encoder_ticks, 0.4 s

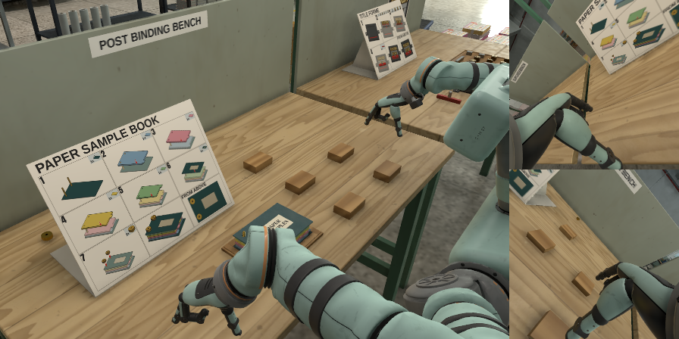R joints 134 108 -98 128 107 -80 74, 497 -325 159, 0 0 -100, 100 -2 0, 61, tips 13 -11 103, 13 89 104, 5 37 63. L joints 72 142 -53 133 108 -61 76, 410 444 148, 0 0 -100, -88 -48 0, 60, tips 13 10 103, 13 -88 104, 5 -37 62. Torso joints 103. Base. Camera 83 716 711, 54 -64 -55, -76 -65 1
3577,3282,931,3502,3268,1134,2889,61,13,-11,103,13,89,104,5,37,63,2862,3659,1446,3561,3279,1353,2913,60,13,10,103,13,-88,104,5,-37,62,103,0,0,2048

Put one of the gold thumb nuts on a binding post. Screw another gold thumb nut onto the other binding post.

3577,3279,931,3502,3269,1132,2892,62,13,-11,103,13,89,104,5,37,63,2863,3658,1445,3560,3279,1354,2911,61,13,10,103,13,-89,104,5,-37,62,103,53,60,2046
